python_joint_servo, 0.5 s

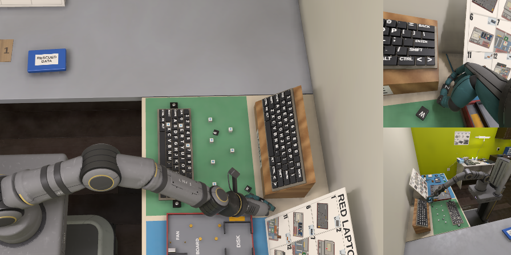R joints -13 64 -19 67 -87 -12 149, 721 53 22, 31 48 -82, 84 -54 0, 6, tips 15 25 90, 16 50 92, 5 37 54. Torso joints 530. Base. Camera 451 -389 1443, 5 43 -90, 100 -4 4
arm.servo_j([-0.221, 1.124, -0.340, 1.169, -1.520, -0.209, 2.602])
arm.gripper.move(0.006)
arm.move_thumb(0.015, 0.025, 0.090)
arm.move_index(0.016, 0.050, 0.092)
arm.move_middle(0.005, 0.037, 0.054)
torso.move(0.530)
base.move(0.000, 0.000, 0.000)

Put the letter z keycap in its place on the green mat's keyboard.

arm.servo_j([-0.159, 0.963, -0.262, 1.330, -1.398, -0.426, 2.292])
arm.gripper.move(0.002)
arm.move_thumb(0.015, 0.027, 0.089)
arm.move_index(0.016, 0.048, 0.091)
arm.move_middle(0.005, 0.037, 0.057)
